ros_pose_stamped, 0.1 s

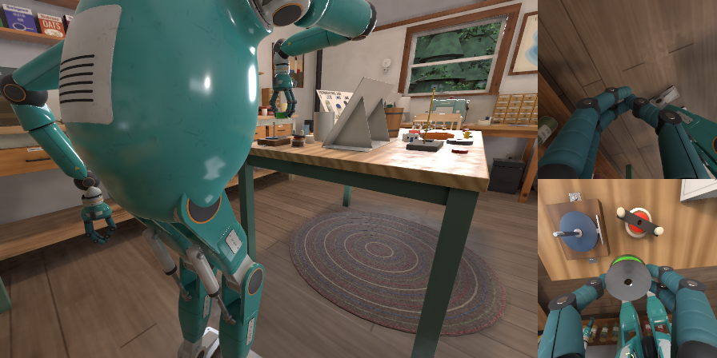R 446 -46 924, 0 0 -100, -26 -97 0, 44, tips 0 -31 145, 12 31 147, -12 29 146. L -79 449 479, 1 0 -100, 81 -59 1, 0, tips 0 4 145, 12 -3 146, -12 -3 146. Base. Camera -418 -471 936, 83 47 -29, 49 -87 -2
right_pose: {position: {x: 0.4464, y: -0.0458, z: 0.9240}, orientation: {x: -0.991, y: 0.131, z: -0.001, w: 0.000}}
right_gripper: {position: 0.0440}
right_thumb: {thumb_x: 0.0000, thumb_y: -0.0311, thumb_z: 0.1452}
right_index: {index_x: 0.0115, index_y: 0.0306, index_z: 0.1469}
right_middle: {middle_x: -0.0115, middle_y: 0.0293, middle_z: 0.1463}
left_pose: {position: {x: -0.0793, y: 0.4488, z: 0.4788}, orientation: {x: 0.892, y: 0.452, z: 0.004, w: 0.003}}
left_gripper: {position: 0.0000}
left_thumb: {thumb_x: 0.0000, thumb_y: 0.0043, thumb_z: 0.1446}
left_index: {index_x: 0.0115, index_y: -0.0026, index_z: 0.1463}
left_middle: {middle_x: -0.0115, middle_y: -0.0026, middle_z: 0.1463}
base: {forward: 0.0000, left: 0.0000, turn_left: 0.000}

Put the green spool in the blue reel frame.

right_pose: {position: {x: 0.4761, y: -0.0047, z: 0.9316}, orientation: {x: -0.999, y: 0.053, z: -0.004, w: 0.002}}
right_gripper: {position: 0.0295}
right_thumb: {thumb_x: 0.0000, thumb_y: -0.0179, thumb_z: 0.1419}
right_index: {index_x: 0.0115, index_y: 0.0190, index_z: 0.1447}
right_middle: {middle_x: -0.0115, middle_y: 0.0204, middle_z: 0.1439}
left_pose: {position: {x: -0.0791, y: 0.4486, z: 0.4789}, orientation: {x: 0.892, y: 0.452, z: 0.005, w: 0.003}}
left_thumb: {thumb_x: 0.0000, thumb_y: -0.0018, thumb_z: 0.1417}
left_index: {index_x: 0.0115, index_y: 0.0027, index_z: 0.1440}
left_middle: {middle_x: -0.0115, middle_y: 0.0027, middle_z: 0.1440}
